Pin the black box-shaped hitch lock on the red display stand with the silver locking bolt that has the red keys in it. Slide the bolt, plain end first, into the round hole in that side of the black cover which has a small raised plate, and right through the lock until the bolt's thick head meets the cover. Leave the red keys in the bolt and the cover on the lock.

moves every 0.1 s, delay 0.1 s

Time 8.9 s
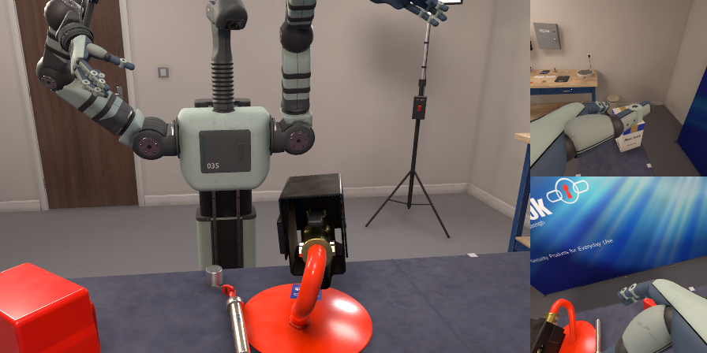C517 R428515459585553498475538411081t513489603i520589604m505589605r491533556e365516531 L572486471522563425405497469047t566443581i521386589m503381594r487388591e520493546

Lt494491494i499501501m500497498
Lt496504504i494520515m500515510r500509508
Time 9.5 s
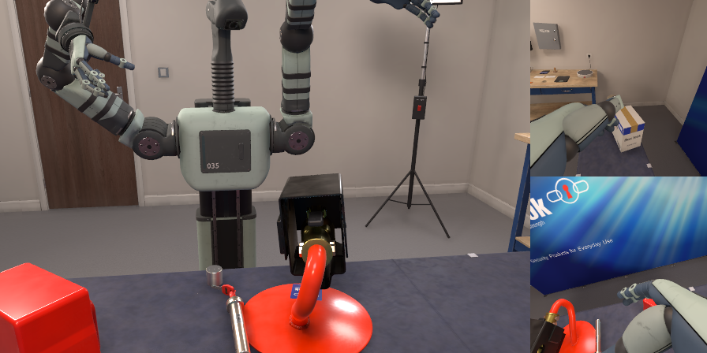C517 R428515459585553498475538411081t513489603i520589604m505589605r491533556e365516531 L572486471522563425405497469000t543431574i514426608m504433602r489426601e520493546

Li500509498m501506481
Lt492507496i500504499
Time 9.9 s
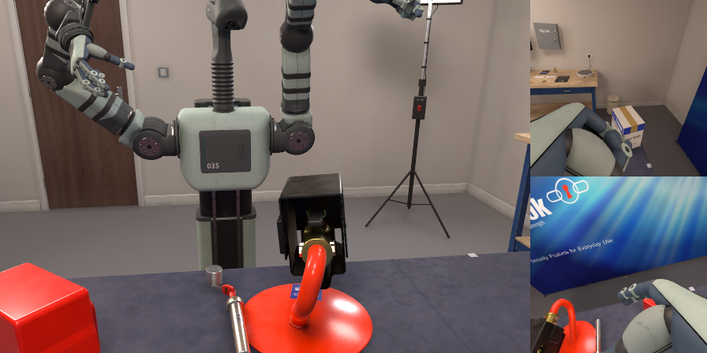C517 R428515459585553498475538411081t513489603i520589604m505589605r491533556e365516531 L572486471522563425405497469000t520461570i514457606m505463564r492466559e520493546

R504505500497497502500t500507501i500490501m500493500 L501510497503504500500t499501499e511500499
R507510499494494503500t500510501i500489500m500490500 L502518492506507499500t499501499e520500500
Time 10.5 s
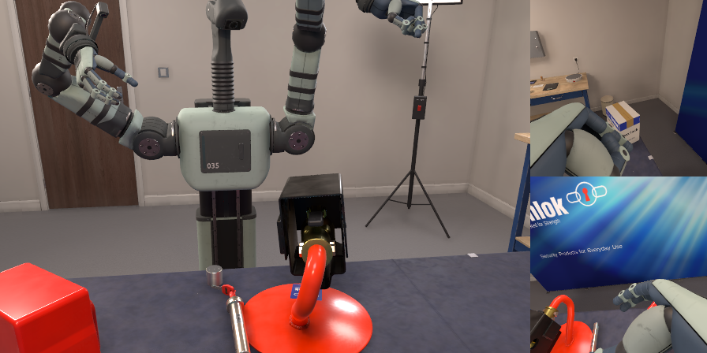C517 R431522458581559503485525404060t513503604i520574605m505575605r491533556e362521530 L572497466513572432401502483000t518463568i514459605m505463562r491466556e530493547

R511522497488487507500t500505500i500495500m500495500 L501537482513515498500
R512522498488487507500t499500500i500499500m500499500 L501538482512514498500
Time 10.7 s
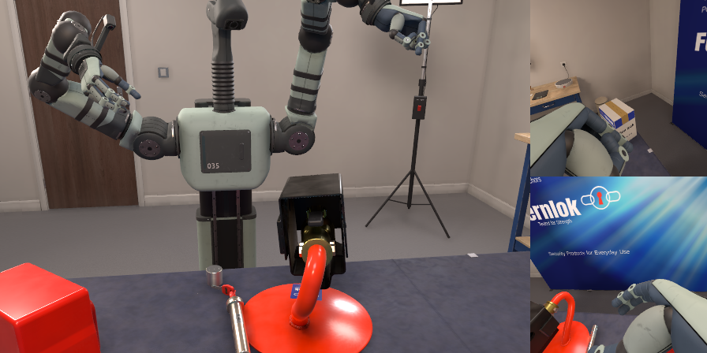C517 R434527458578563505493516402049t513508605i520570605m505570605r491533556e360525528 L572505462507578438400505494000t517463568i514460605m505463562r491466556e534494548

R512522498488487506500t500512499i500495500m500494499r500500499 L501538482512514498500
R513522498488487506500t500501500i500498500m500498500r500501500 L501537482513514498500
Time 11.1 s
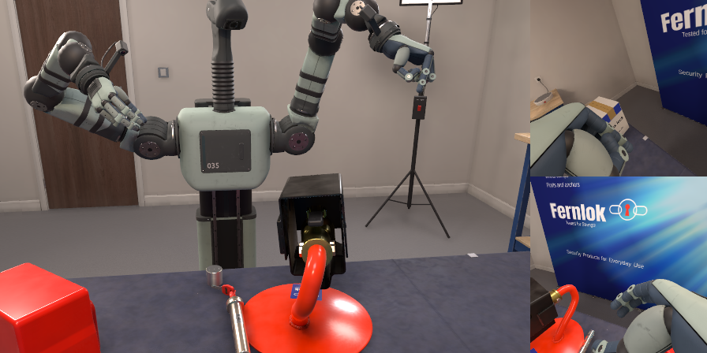C517 R438537456570571507511499401038t513515604i520566605m505566605r491534555e358529526 L572522454499588453402507516000t517463568i514460605m505463562r491466556e539496543

R512521498488487507500t500499500 L496533485510516498500
R512521499489487506500i500501500r500499500 L491527489508517498500
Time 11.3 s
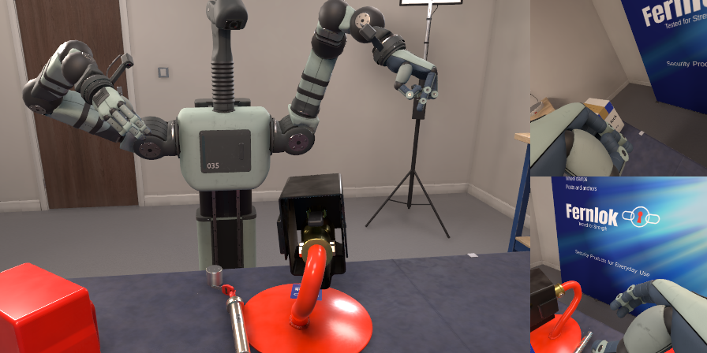C517 R441542455565576507521491403039t512514604i520565605m505566605r491534555e358531524 L572530450495592461404507527000t517463568i514460605m505463562r491466556e542498540

R511521499489487506500 L487522492506518498500
R511521499488487506500 L484518494504518498500
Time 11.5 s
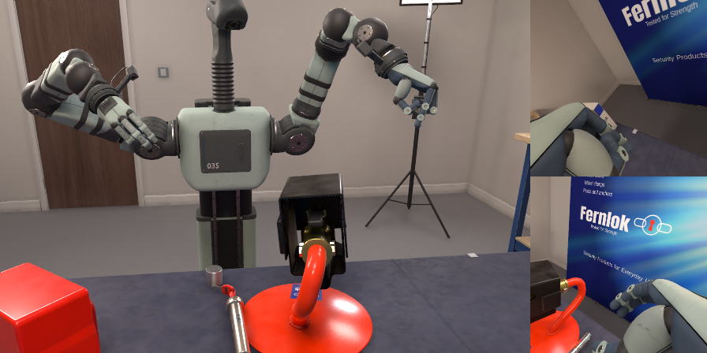C517 R443546455561579507531484406040t512513604i520566605m505566605r491534556e358532523 L570536447493595468408506540000t517463568i514460605m505463562r491466556e544499539

R511522499488487507500 L483516494503518498500
R512522499488488507500 L482515494502519499500
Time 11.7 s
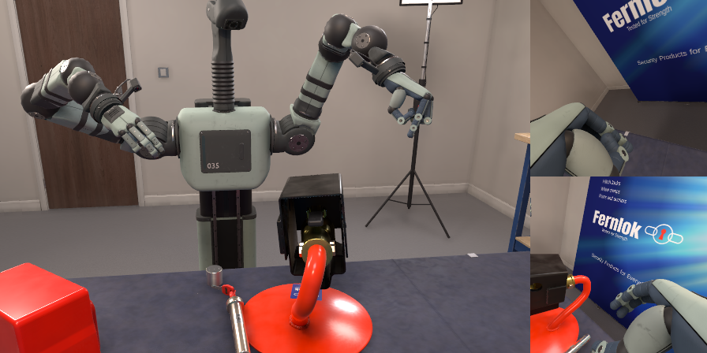C517 R445551454556583506541478412041t512513604i520566605m505566605r491533556e358533522 L567540446490596473415506552000t517463568i514460605m505463562r491466556e546500539

R512521498488487507500 L482515494503519499500
R513522498488487507500 L483515494503519498500
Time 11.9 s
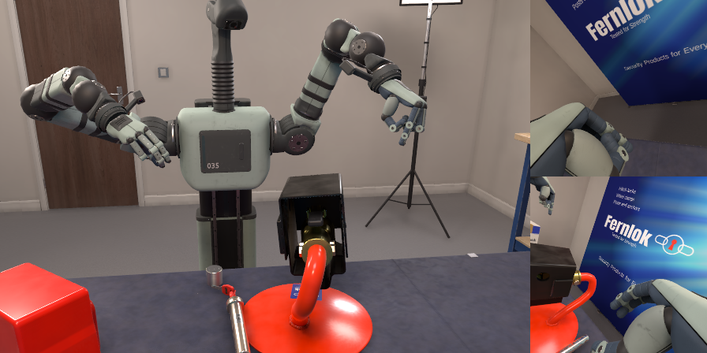C517 R448556454551586503550473418041t512513604i520566605m505566605r491533555e358534520 L563544444488596476423506563000t517463568i514460605m505463562r491466556e548500540

R512522498488487506500 L483516494503519498500
R512522498489487506500 L482515495502519499500
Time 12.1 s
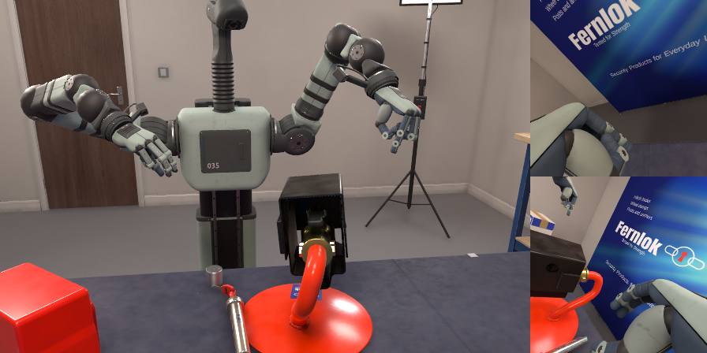C517 R450561453546589500560469426041t512513604i520566605m505566605r491533555e359535518 L559547442486597480432505574000t517463568i514460605m505463562r491466556e550501540

R512522498489487506500 L481511497500519499500
R512522499488488507500 L480507501496518498500
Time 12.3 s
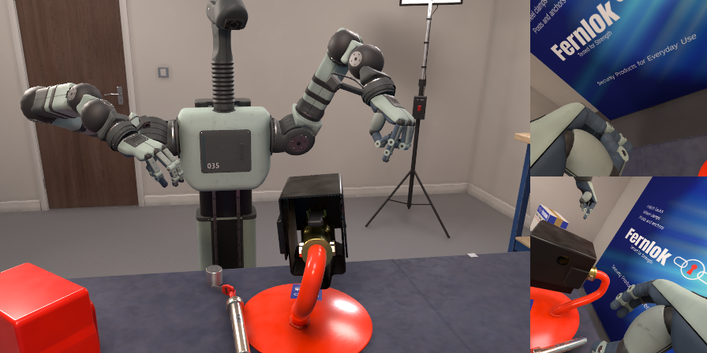C517 R452566452543590497568466435041t512513604i520566605m505566605r491533555e361535516 L555550441485598484444504582000t517463568i514460605m505463562r491466556e552502539

R511522500488488507500 L480503504493517498500
R511522500488487507500 L479500506491517498500
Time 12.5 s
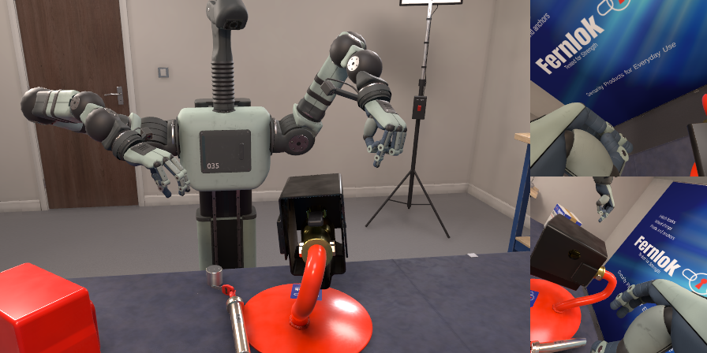C517 R455571451538592493575464444041t512513604i520566605m505566605r491533555e362535513 L551552440484598485455507589000t517463568i514460605m505463562r491466556e555503541

R511522499488487506500 L480500506491517498500
R512522498488487506500 L480500505491517498500
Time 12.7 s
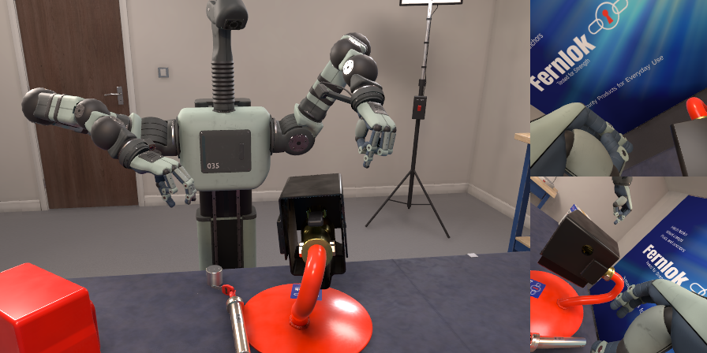C517 R457576451534593488582464455041t512513604i520566605m505566605r491533555e364536511 L546552441484597480467513593000t517463568i514460605m505463562r491466556e558504544

R511523498488487507500 L480500504491516499500
R511523498488487507500 L481500506489515498500
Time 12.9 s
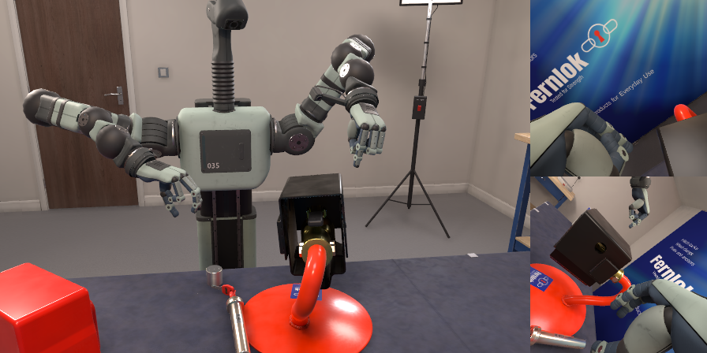C517 R459581450532593483587465467041t512513604i520566605m505566605r491533555e366536508 L542552442483596476479520596000t517463568i514460605m505463562r491466556e561505546

R511523499488487507500 L484500509487514497500e522514510
R512523500489487506500 L488500513486511496500e529522510
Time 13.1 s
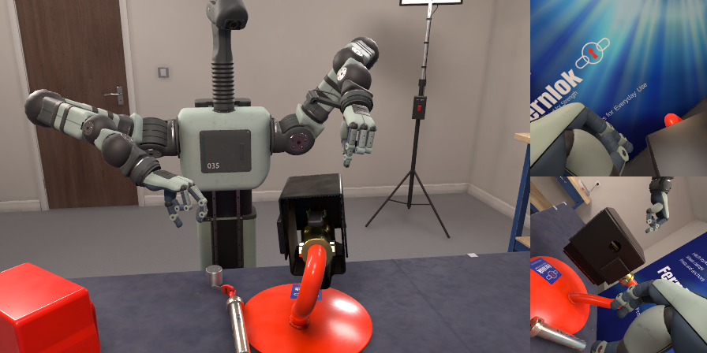C517 R462586450528593478592467479041t512513604i520566605m505566605r491533555e369536506 L538553442481594471490528596000t517463568i514460605m505463562r491466556e565507548

R512523500489487506500 L493500515484508496500e534528511
R514528497488488507500 L497501516483506496500e535533511
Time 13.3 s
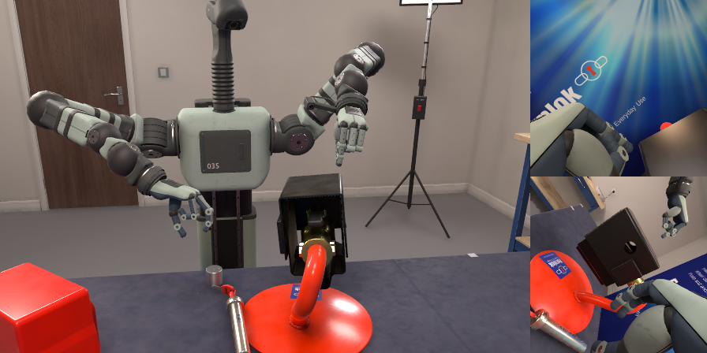C517 R464591449526593473595470490041t512513604i520566605m505566605r491533555e371537503 L535552444481591463500538593000t517463568i514460605m505463562r491466556e571511551

R517533493488488507500 L499501516482506495500e534538510
R520538491490489505500 L499501516483506495500e530541509
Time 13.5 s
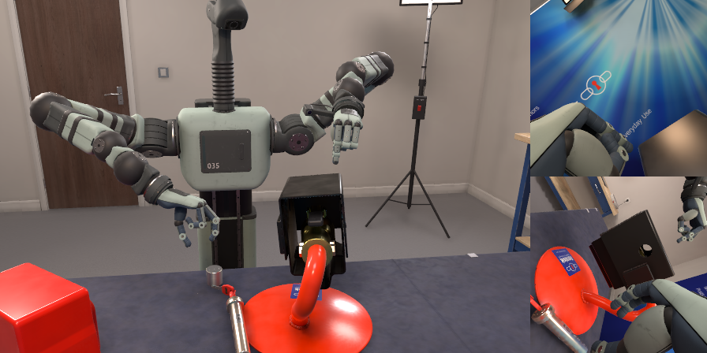C517 R467597448525591467597475502041t512513604i520566605m505566605r491533555e375537500 L534552447482586453505549587000t517463568i514460605m505463562r491466556e578518553

R522541488493492504500 L499501515484505495500e526541508
R521540487496496502500 L498500512487504496500e519534506
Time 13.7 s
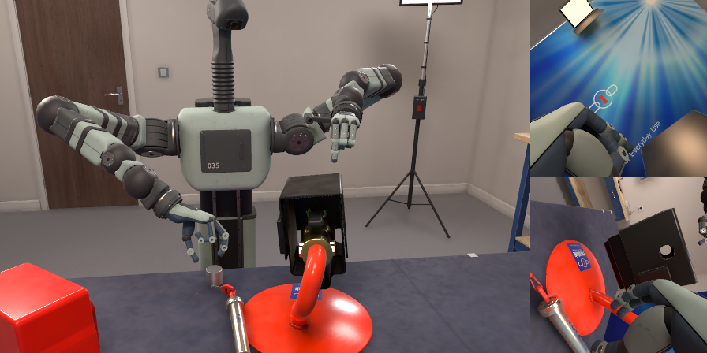C517 R471605446524590462597479512041t512513604i520566605m505566605r491533555e380540495 L534552450482580442511560579000t517463568i514460605m505463562r491466556e585526556

R520537488498498501500 L498500509491502498500e512525503
R515529490 L498499506495501499500
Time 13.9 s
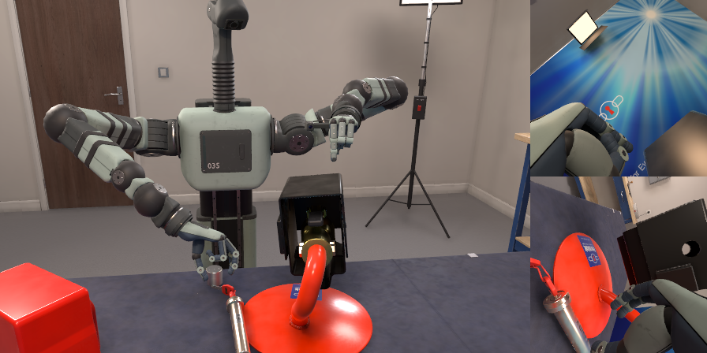C517 R476614443523589460597482516041t512513604i520566605m505566605r491533555e387544490 L534552452483574435515567573000t517463568i514460605m505463562r491466556e589534557

R510520493499500500500
R505511496
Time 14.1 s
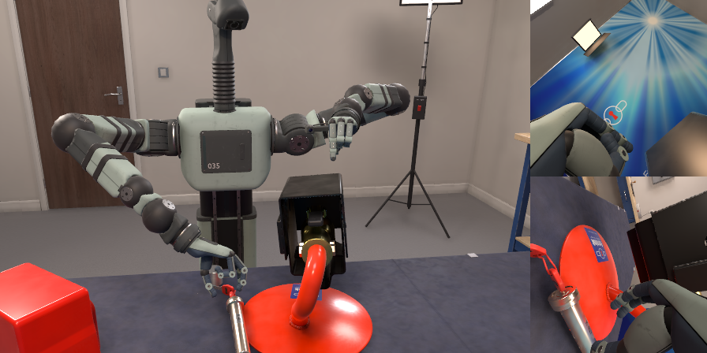C517 R480621440523589460597482517041t512513604i520566605m505566605r491533555e391548487 L534552453483572432516570570000t517463568i514460605m505463562r491466556e591538558

R502504499
hold
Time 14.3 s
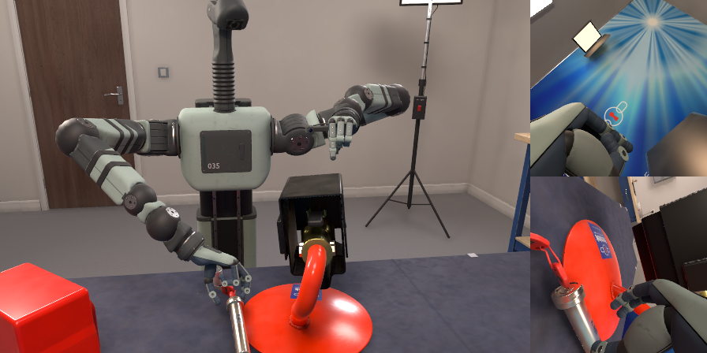C517 R481624439523589460597483517041t512513604i520566605m505566605r491533555e394550485 L534552453483571432516570569000t517463568i514460605m505463562r491466556e591538558

hold
hold
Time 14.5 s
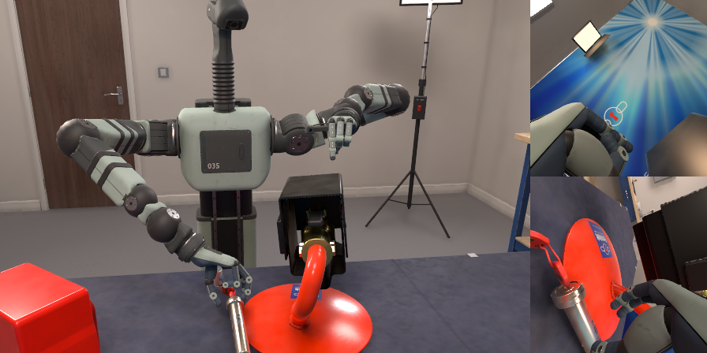C517 R482624439523589460597482517041t512513604i520566605m505566605r491533555e394550485 L534552453483571432516570569000t517463568i514460605m505463562r491466556e591538558

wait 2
R498498502 L498499502
hold
L498499502
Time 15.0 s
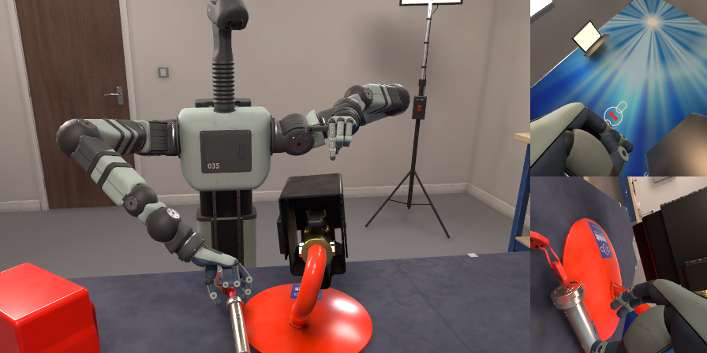C517 R482624439523589460597482517041t512513604i520566605m505566605r491533555e394550485 L534552453483571432516570570000t517463568i514460605m505463562r491466556e591538558

hold
hold
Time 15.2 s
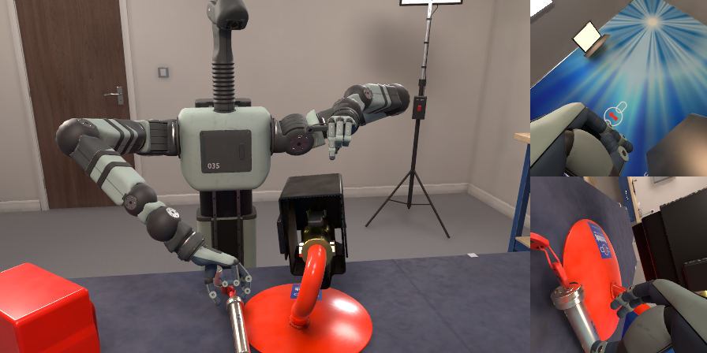C517 R481623439523589460597482517041t512513604i520566605m505566605r491533555e394550485 L534552453483571432516570570000t517463568i514460605m505463562r491466556e591538558

R501506498
R503512496
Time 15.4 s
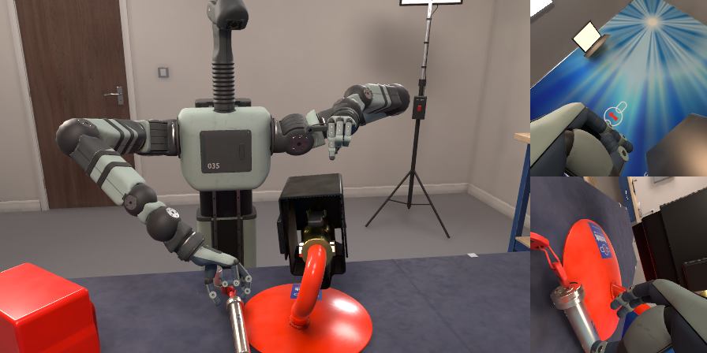C517 R481624439523589460597482517041t512513604i520566605m505566605r491533555e394550485 L534552453483571432516570570000t517463568i514460605m505463562r491466556e591538558

R505519493
R505522491
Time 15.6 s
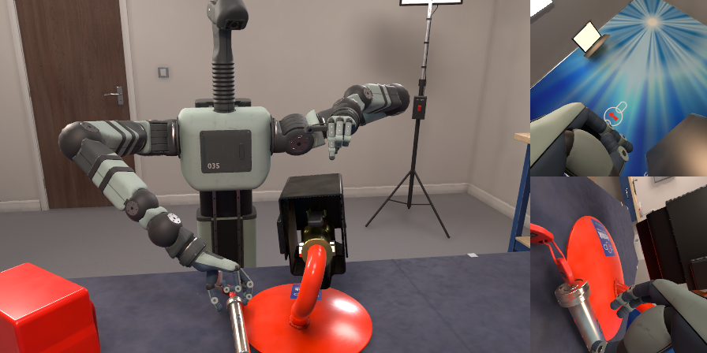C517 R482627438523589460597482517041t512513604i520566605m505566605r491533555e395552485 L533552453483571432516570570000t517463568i514460605m505463562r491466556e591538558

R505519492
R503514494
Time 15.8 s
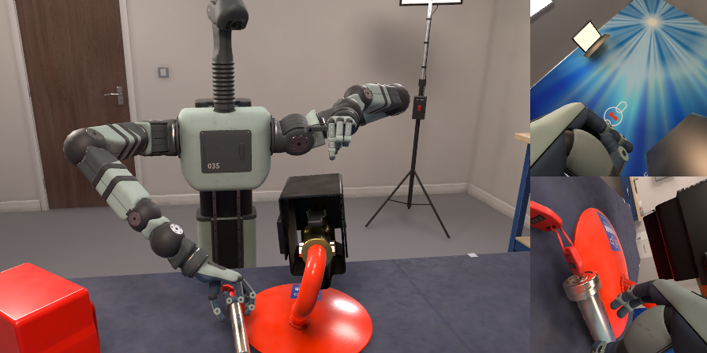C517 R484632436523589460597482517041t512513604i520566605m505566605r491533555e398555483 L534552453483571432516570570000t517463568i514460605m505463562r491466556e591538558

R502510497
R501507498
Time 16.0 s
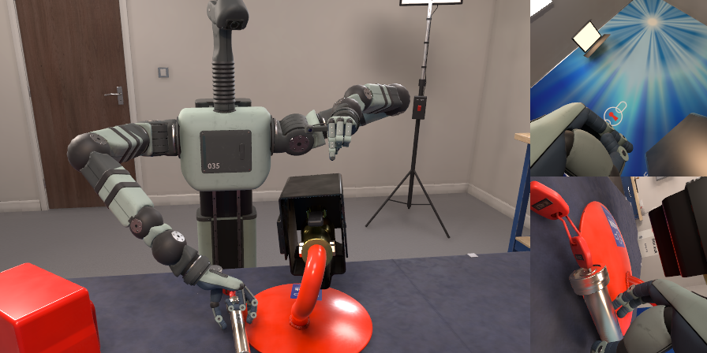C517 R485635434523589460597482517041t512513604i520566605m505566605r491533555e400558482 L534552453483571432516570570000t517463568i514460605m505463562r491466556e591538558

R500504499
hold
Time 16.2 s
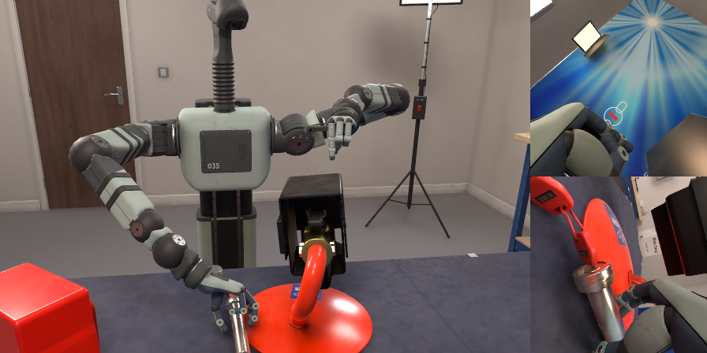C517 R485636434523588460597482517040t512513604i520566605m505566605r491533555e401559482 L534552453483571432516570570000t517463568i514460605m505463562r491466556e591538558

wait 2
Rt500504500i500497500m500497500
Rt500505500i500495500m500495500
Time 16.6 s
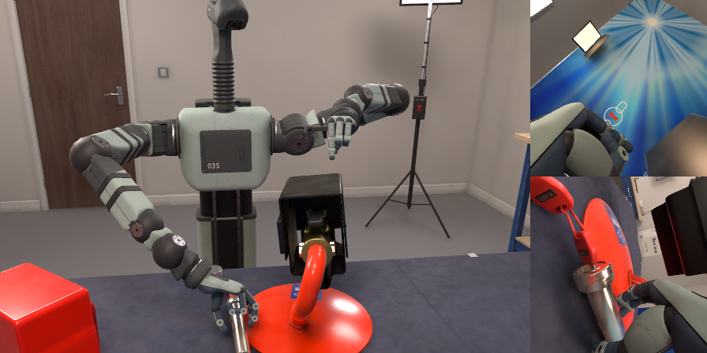C517 R485636434524588460597482517040t512513604i520566605m505566605r491533555e401559482 L533552453483571432516570570000t517463568i514460605m505463562r491466556e591538558

R499501500500501500500
Rt500504500i500495500m500495500
